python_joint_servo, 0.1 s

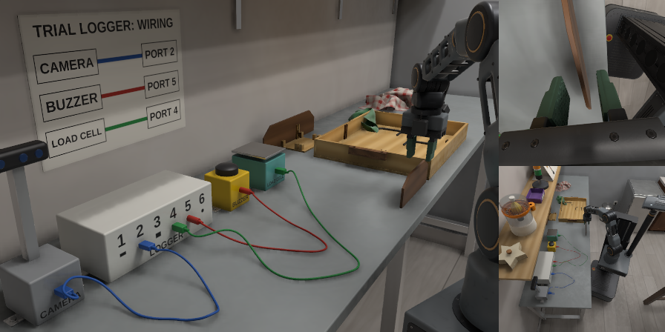R joints 127 26 92 0 62 33, -233 -386 109, 0 1 -100, -34 94 0, 36. Torso joints 455. Base. Camera 752 269 481, -54 -77 -34, -82 58 0
arm.servo_j([2.219, 0.461, 1.598, -0.001, 1.089, 0.577])
arm.gripper.move(0.036)
torso.move(0.455)
base.move(0.000, 0.000, 0.000)

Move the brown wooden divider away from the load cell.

arm.servo_j([2.217, 0.464, 1.608, -0.001, 1.073, 0.578])
